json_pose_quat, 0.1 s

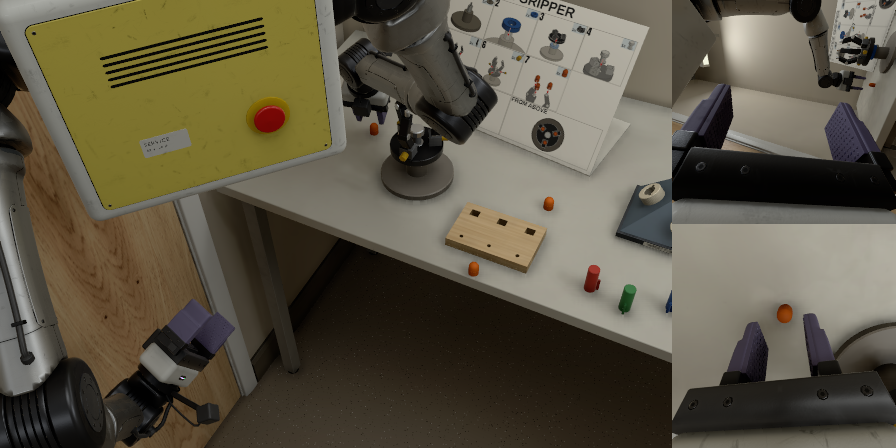R 488 -359 66, 25 -18 -95, -59 -81 0, 38. L -28 69 208, 38 -85 37, 37 -23 -90, 94. Base. Camera -722 17 1100, 66 -15 -73, -31 -95 -9
{"right": {"position": [0.488, -0.359, 0.066], "rotation": [0.047, 0.939, -0.307, 0.147], "gripper": 0.038}, "left": {"position": [-0.028, 0.069, 0.208], "rotation": [0.273, -0.050, 0.558, -0.782], "gripper": 0.094}, "base": [0.000, 0.000, 0.000]}

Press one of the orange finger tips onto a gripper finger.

{"right": {"position": [0.488, -0.360, 0.065]}}
